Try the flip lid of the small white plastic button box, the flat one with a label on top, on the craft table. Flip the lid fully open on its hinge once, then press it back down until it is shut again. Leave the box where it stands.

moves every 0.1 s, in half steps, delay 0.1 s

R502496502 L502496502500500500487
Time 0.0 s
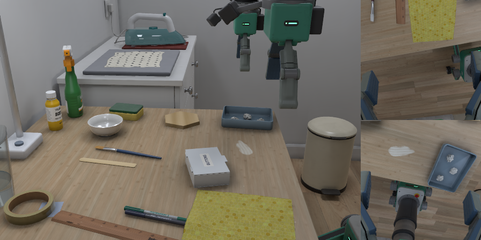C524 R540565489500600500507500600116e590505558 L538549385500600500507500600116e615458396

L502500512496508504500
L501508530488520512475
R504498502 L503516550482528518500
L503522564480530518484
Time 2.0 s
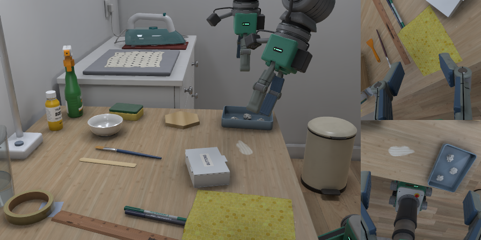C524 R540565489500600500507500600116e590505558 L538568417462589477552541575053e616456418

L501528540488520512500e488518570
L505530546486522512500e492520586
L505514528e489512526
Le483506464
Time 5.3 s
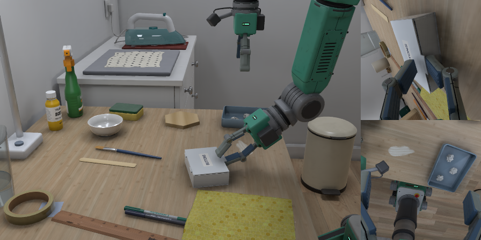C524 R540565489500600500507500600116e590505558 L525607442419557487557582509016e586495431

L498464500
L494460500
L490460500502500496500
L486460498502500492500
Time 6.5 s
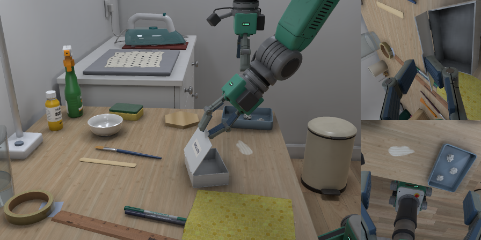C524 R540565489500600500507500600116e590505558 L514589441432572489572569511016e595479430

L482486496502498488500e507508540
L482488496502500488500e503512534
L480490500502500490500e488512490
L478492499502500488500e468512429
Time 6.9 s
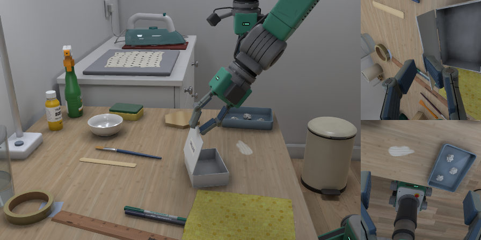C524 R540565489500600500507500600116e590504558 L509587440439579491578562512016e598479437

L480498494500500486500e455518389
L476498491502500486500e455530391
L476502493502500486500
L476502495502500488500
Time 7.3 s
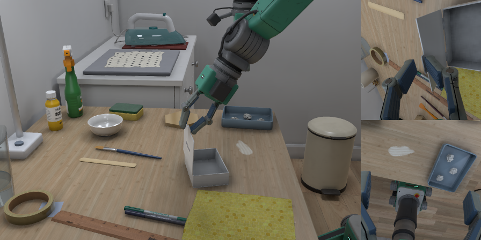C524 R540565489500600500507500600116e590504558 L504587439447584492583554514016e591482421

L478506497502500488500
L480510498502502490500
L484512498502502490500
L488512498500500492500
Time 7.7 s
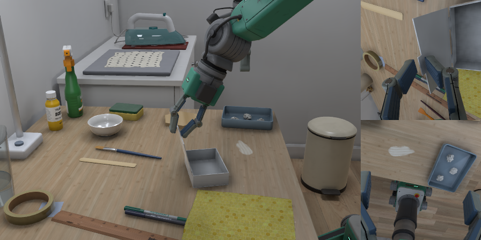C524 R540565489500600500507500600116e590504558 L499589438454589493588546514016e586490410

L492506500
hold
L502496502
hold
hold
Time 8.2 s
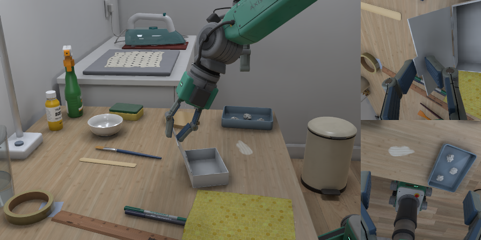C524 R540565489500600500507500600116e590504558 L497591438457590493589544514016e583494409

hold
hold
L504494504
L506492504
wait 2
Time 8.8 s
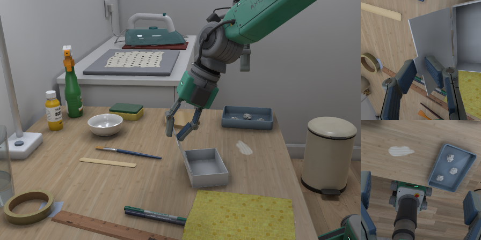C524 R540565489500600500507500600116e590504558 L497590438457590493589544514016e584493409

hold
L508496502500500502500
L516494504500500506500
L528492509498500512500
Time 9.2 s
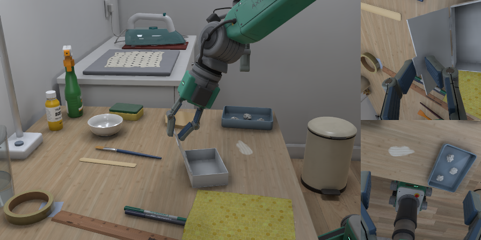C524 R540566489500600500507500600116e590504558 L498590438456589493588545514016e584493409

L536490509498500516500
L542492509498500520500
L544494509495500522500e543466619
L538498507496500520500e539484613
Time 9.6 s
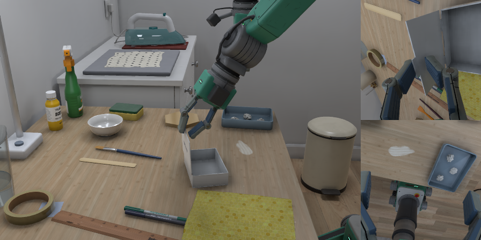C524 R540565488500600500507500600116e590504558 L505589440445583492582556513016e590484421

L536500505498500514500e526496573
L534504501498498512500e508498516
L536510499498498514500e491500474
L540514501498500520500e479506453
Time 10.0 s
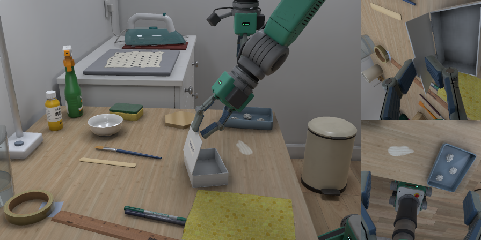C524 R540565489500600500507500600116e590505558 L512590441436576490575565511016e596480436

L544518507497500524500e475516455
L542526509497500524500
L536534507497500522500
L530540507498500520500
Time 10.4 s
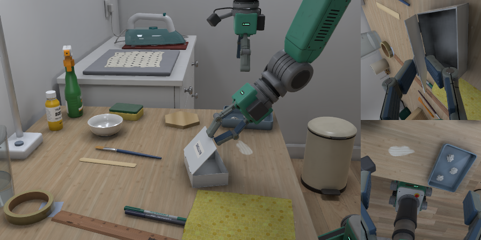C524 R540565489500600500507500600116e590505558 L520595442425565488564576510016e592482428

L524542507498500514500
L518542504498500508500
L512538502498500506500
L508532500
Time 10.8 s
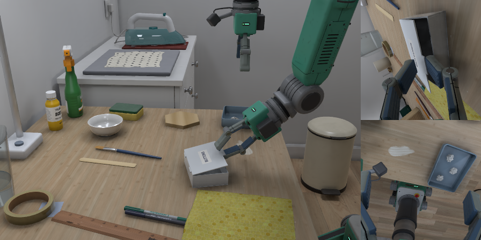C524 R540565489500600500507500600116e590505558 L525604443419558487557582509016e587491429

L504526500
L502520500
L502512500
hold
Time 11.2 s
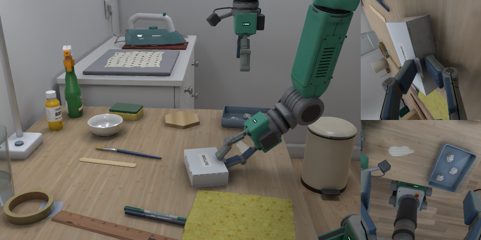C524 R540565489500600500507500600116e590505558 L525610443419557487556582509016e585498430

hold
L504494500
L506486500
L514484502
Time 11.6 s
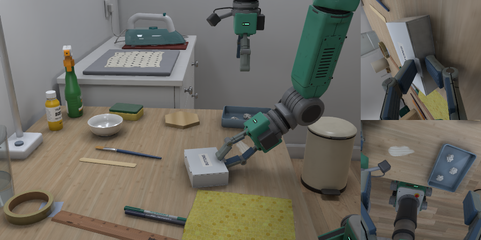C524 R540566489500600500507500600116e590505558 L525610443419557487556582509016e584498430

L526484505500500498500
L540472507502500494500
L548452507502500488534
L550432507502500480500
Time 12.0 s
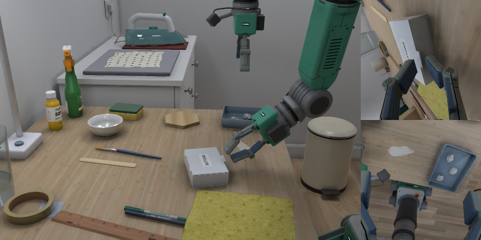C524 R540566489500600500507500600116e590505558 L531605444421560488559580509016e587493430

L546418507503500474540
L542412507505500472540e574398494
L536416505505500474540e580410506
L524446505502500482540
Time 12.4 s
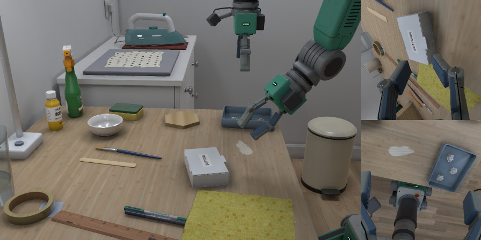C524 R540565489500600500507500600116e590505558 L540589445432573489572569511046e599474427

L510478504502500492540
L500496502500500498540
L498498500500500500533
hold
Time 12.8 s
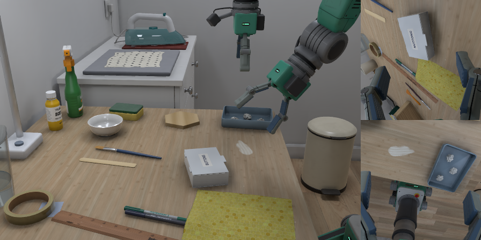C524 R540566489500600500507500600116e590505558 L542585445436576490576564512096e606466429

hold
hold
hold
hold
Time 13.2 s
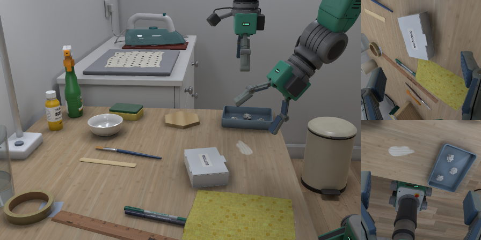C524 R540565489500600500507500600116e590505558 L542585445436576490576564512100e606466429

hold
hold
hold
hold
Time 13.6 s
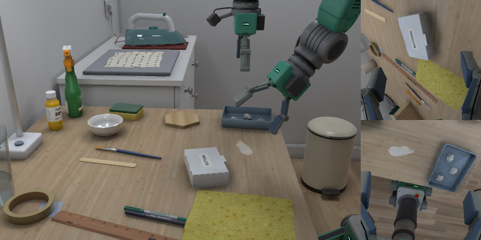C524 R540565489500600500507500600116e590505558 L542585445436576490576564512100e606466429

hold
hold
hold
hold
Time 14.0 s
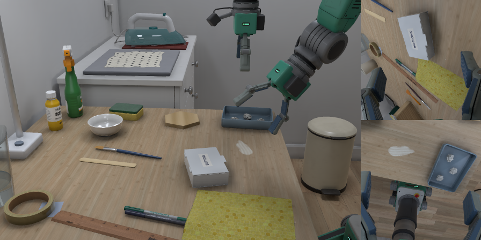C524 R540565489500600500507500600116e590505558 L542585445436576490576564512100e606466429

done
